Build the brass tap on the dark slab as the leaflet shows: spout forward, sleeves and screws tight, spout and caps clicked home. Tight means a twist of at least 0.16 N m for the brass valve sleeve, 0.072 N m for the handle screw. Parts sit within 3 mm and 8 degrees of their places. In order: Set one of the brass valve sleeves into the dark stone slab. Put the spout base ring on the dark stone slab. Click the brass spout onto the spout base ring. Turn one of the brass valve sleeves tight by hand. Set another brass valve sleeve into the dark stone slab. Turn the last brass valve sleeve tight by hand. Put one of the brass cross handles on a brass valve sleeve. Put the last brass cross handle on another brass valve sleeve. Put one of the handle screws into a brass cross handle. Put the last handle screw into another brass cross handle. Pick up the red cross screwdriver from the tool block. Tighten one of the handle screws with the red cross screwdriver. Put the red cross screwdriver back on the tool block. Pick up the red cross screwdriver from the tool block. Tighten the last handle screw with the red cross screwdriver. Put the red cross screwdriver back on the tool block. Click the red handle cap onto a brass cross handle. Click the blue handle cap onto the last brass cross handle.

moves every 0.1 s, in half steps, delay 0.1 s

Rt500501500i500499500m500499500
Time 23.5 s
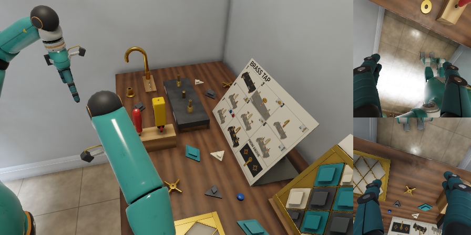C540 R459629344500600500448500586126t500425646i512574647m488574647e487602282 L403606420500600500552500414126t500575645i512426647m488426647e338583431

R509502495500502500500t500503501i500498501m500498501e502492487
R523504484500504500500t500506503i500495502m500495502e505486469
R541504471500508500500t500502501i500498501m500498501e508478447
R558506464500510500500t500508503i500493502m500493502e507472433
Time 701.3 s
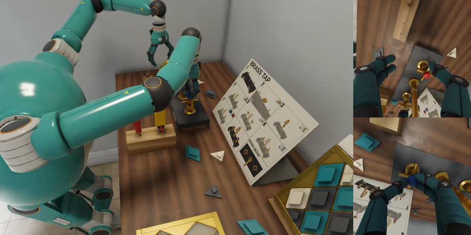C540 R510632443500600500448500585013t500483645i512514647m488514647e482584375 L478624506500600500585500552069t500543646i512458647m488458647e406561526

hold
R502500499
R504502500
R505504501
R504508502
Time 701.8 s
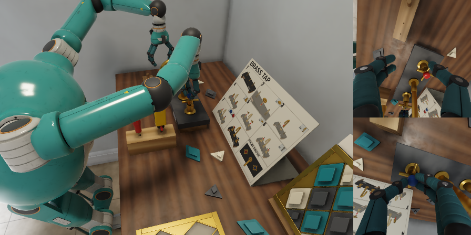C540 R511632443500600500448500585013t500483645i512514647m488514647e482584375 L478624506500600500585500552069t500543646i512458647m488458647e406561526

R503508501
R503510501
R500508500
R498508501
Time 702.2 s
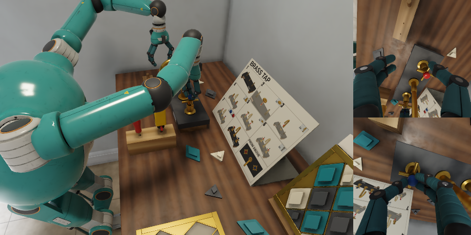C540 R511634444500600500448500585013t500483645i512514647m488514647e482585375 L478624506500600500585500552069t500543646i512458647m488458647e406561526

hold
hold
hold
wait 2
R497500499
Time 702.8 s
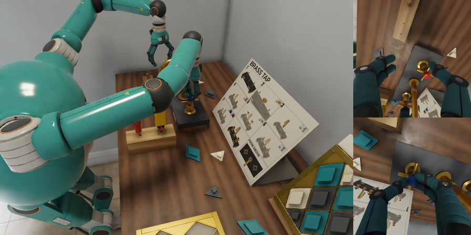C540 R511634444500600500448500585013t500483645i512514647m488514647e482586375 L478624506500600500585500552069t500543646i512458647m488458647e406561526

hold
R500502500
hold
R501502502
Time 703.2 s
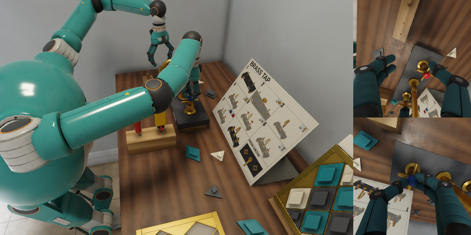C540 R511635444500600500448500585013t500483645i512514647m488514647e482586375 L478624506500600500585500552069t500543646i512458647m488458647e406561526

hold
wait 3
R500502500
R500504500
R500506500
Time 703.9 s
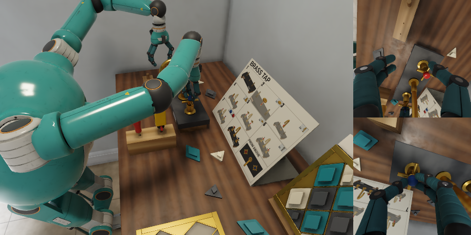C540 R511635444500600500448500585013t500483645i512514647m488514647e482586375 L478624506500600500585500552069t500543646i512458647m488458647e406561526

R500506500
R500506500
R500508500
hold
R499508498498500501500
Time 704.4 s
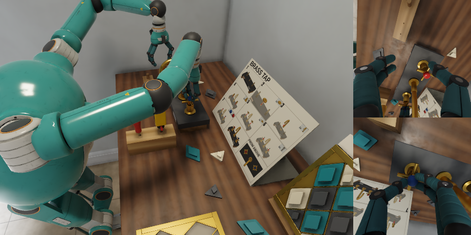C540 R511635444500600501448499585013t500483645i512513646m488514646e482586375 L478624506500600500585500552069t500543646i512458647m488458647e406561526

hold
hold
Rt500513496i500489496m500489496
Rt500521491i500483492m500483492
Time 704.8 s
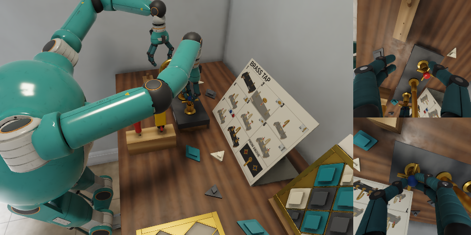C540 R511636444500600500448500585013t500483645i512513646m488514646e482586375 L478624506500600500585500552069t500543646i512458647m488458647e406561526

R500508500t500526487i500479490m500479490
R500510500
Rt500526487
R499512498
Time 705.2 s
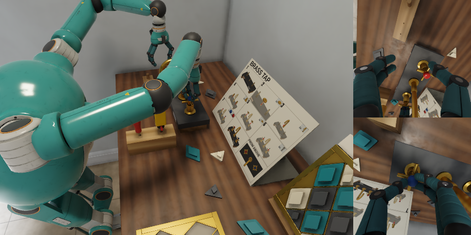C540 R511636444500600500448500585012t500484645i512513646m488513646e482586375 L478624506500600500585500552069t500543646i512458647m488458647e406561526

R499514498
R499514498
R499516498
hold
R499518498
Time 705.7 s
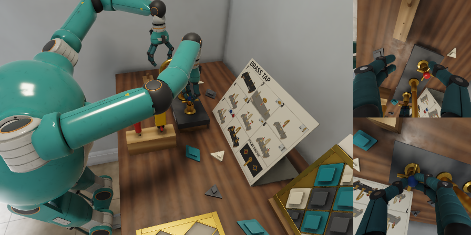C540 R511636444500600501448500585011t500484645i512512645m488513645e482587375 L478624506500600500585500552069t500543646i512458647m488458647e406561526

R497520499
hold
Rt500527486i500481492m500481492
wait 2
R497516499
R497514499
R497510499
R497506499
R497502499
R497500499
hold
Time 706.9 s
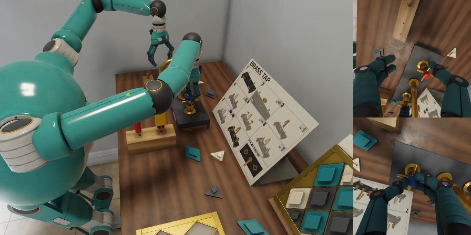C540 R511636444500600500448500585012t500484645i512513646m488513646e482587375 L478624506500600500585500552069t500543646i512458647m488458647e406561526

hold
R499500498t500521490i500484493m500484493
R499498498t500516493i500488495m500488495
R499496498t500513495i500491497m500490497
R499494498t500511496i500492497m500492497
R500492500t500509497i500493498m500493498
R498492501t500508497i500494498m500494498
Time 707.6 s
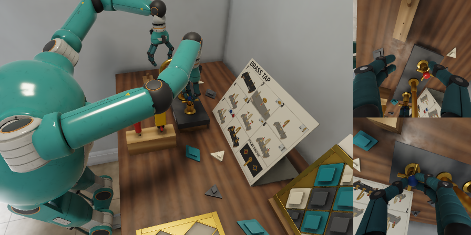C540 R511635444499600500448500585013t500483645i512514646m488514647e482586375 L478624506500600500585500552069t500543646i512458647m488458647e406561526

Rt500507498
Rt500507498i500494498m500495498
Rt500506498i500495498
hold
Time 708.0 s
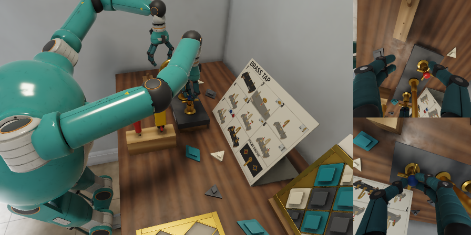C540 R511634444500600500448500585014t500483646i512514647m488514647e482586376 L478624506500600500585499552069t500543646i512458647m488458647e406561526

hold
Rt500506498m500496499
R500500500t500509497i500493498m500494498
R502496499t500512496i500491497m500491497
R502492499
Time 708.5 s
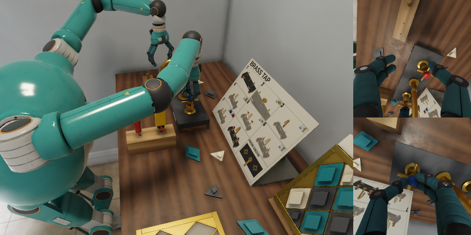C540 R511634444500600500448500585014t500483646i512514647m488515647e482586376 L478624506500600500585500552069t500543646i512458647m488458647e406561526

R499488498
R497488499
R498492501
hold
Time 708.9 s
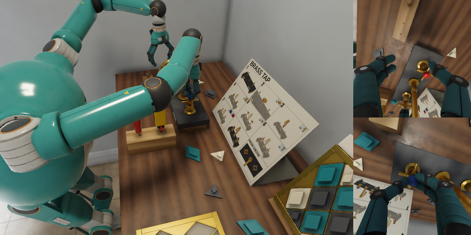C540 R510632444500600500448500585013t500484646i512514647m488514647e482585376 L478624506500600500585500552069t500543646i512458647m488458647e406561526

R500502500
R502508499e502496496
R502512499
R500512500
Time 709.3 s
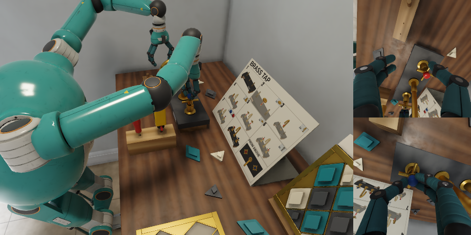C540 R511633444500600500448500585013t500484646i512514647m488514647e482584375 L478624506500600500585500552069t500543646i512458647m488458647e406562526

R500508500
R502506499
hold
hold
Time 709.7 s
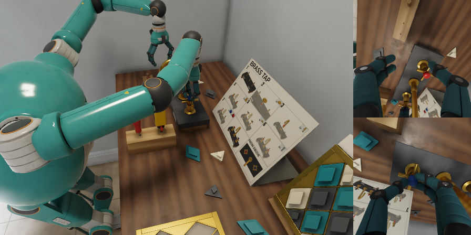C540 R511634444500600500448500585013t500484646i512514647m488514647e482585375 L478624506500600500585500552069t500543646i512458647m488458647e406562526

hold
R499500503
hold
R501500502
hold
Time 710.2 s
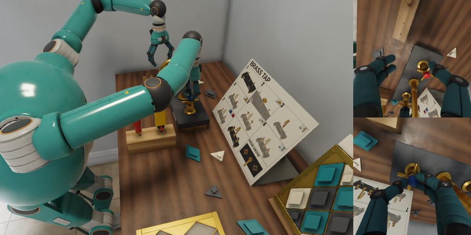C540 R511635444500600500448500585013t500484646i512514647m488514647e482585376 L478624506500600500585500552069t500543646i512458647m488458647e406562526

R500502500
R498502501
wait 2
R500502500
hold
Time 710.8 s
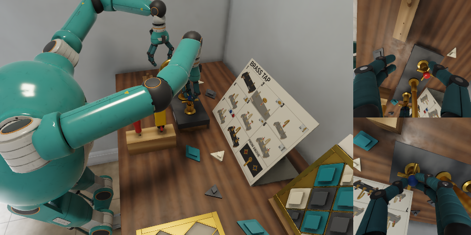C540 R511635444500600500448500585013t500484646i512514647m488514647e482585376 L478624506500600500585500552069t500543646i512458647m488458647e406562526

R502502499
R502502499
R502504499
R502506499
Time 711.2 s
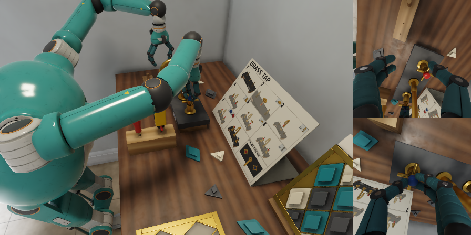C540 R511635444500600500448500585013t500484646i512514647m488514647e482586376 L478624506500600500585500552069t500543646i512458647m488458647e406562526

hold
R502506499
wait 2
Rt500518492i500485494m500486494
Rt500526486i500479490m500479491
R502508499t500526486i500478490
